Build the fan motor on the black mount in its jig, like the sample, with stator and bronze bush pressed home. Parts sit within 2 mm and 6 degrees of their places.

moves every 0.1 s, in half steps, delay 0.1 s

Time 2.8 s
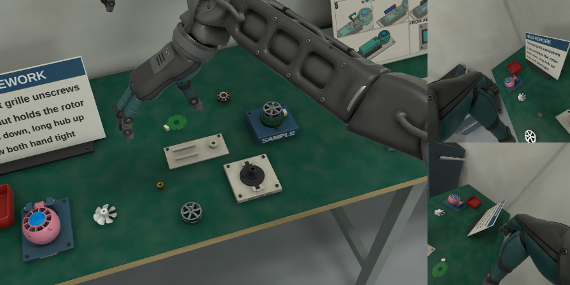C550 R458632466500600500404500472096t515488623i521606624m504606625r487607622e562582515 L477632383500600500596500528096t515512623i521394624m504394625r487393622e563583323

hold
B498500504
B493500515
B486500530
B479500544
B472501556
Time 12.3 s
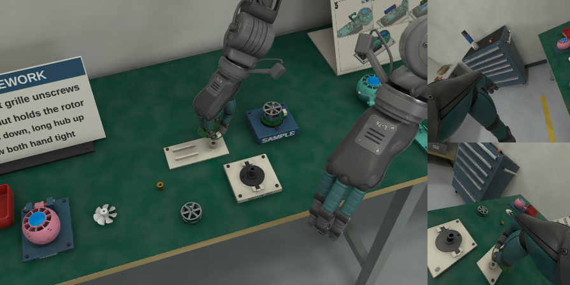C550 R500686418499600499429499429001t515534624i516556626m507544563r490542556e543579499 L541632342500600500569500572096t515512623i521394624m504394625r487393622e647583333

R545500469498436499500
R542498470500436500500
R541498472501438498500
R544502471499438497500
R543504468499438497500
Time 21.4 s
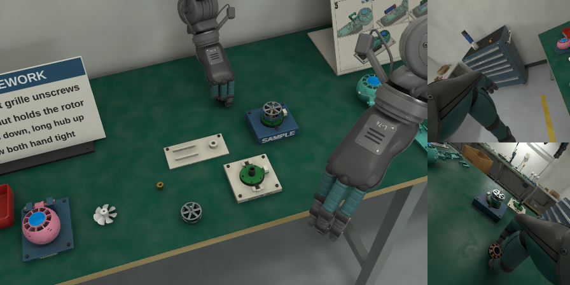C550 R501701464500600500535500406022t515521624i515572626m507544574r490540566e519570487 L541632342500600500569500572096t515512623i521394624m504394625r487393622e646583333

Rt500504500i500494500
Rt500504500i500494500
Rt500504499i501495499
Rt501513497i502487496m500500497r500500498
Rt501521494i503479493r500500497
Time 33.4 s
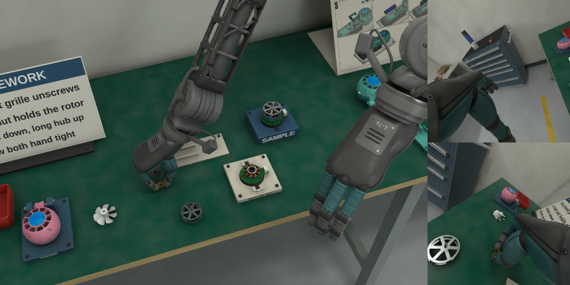C550 R465700397500600500404500472002t515534624i517557626m506544566r490541558e530583448 L541632342500600500569500572096t515512623i521394624m504394625r487393622e647583333

R517456502499492502500m500500497r500501499
R537450503500486500500
R567454505501478498500
R591462506500470500500m500501499r500501499
R609474511500466500500
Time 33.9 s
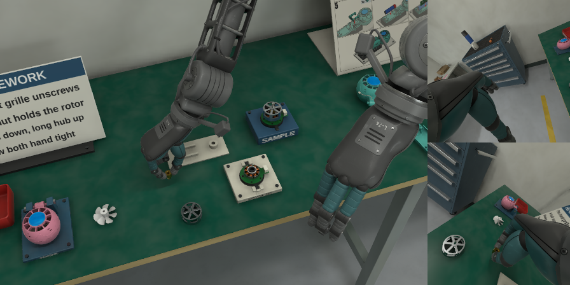C550 R475688398500600501408500461002t515534624i517557626m506544563r490542557e529582473 L541632342500600500569500572096t515512623i521394624m504394625r487393622e647583333

R615482512498464499500e506484573
R614492509499464497500
R609500506501466498500
R596508506500472500500
R580514507498478499500
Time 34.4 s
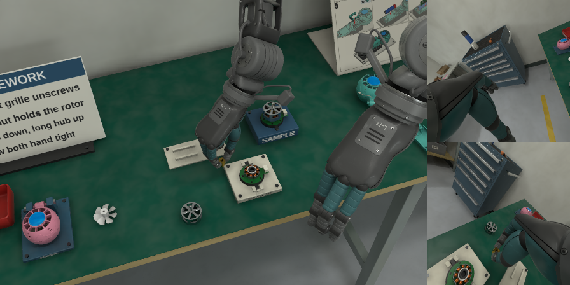C550 R504685400499600501425500434002t515534624i517557626m506545562r490543556e532580487 L541632342500600500569500572096t515512623i521394624m504394625r487393622e647583333

R554518505498486499500t503511497
R530520502
R513514500501498498500
hold
R498500499
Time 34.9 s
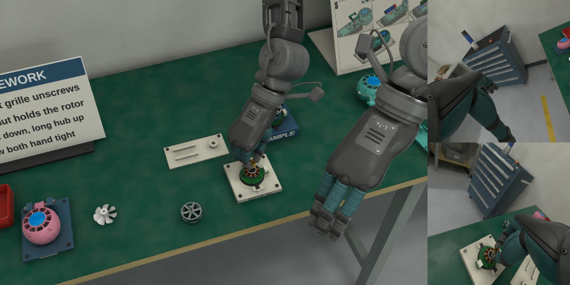C550 R515689401500600500431500428002t516534624i517557626m506545562r490543556e535581488 L541632342500600500569500572096t515512623i521394624m504394625r487393622e647583333

hold
hold
hold
hold
R500502500499500502500
R499504502500500504500
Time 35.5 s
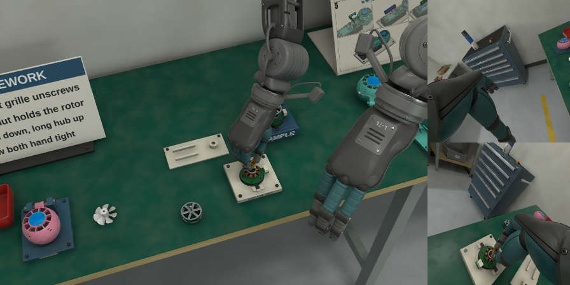C550 R514689401500600500431500428002t516534624i517557626m506545562r490543556e536581488 L541632342500600500569500572096t515512623i521394624m504394625r487393622e647583333

R499508502
R498510499
R498512499
R500512500
R499512502
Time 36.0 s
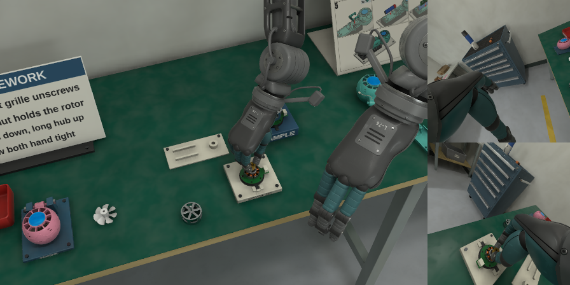C550 R514692402498600500431499428002t516534624i517557626m506545562r490543556e537583486 L541632342500600500569500572096t515512623i521394624m504394625r487393622e646583333

R500510500
R500510500
hold
hold
R500500500
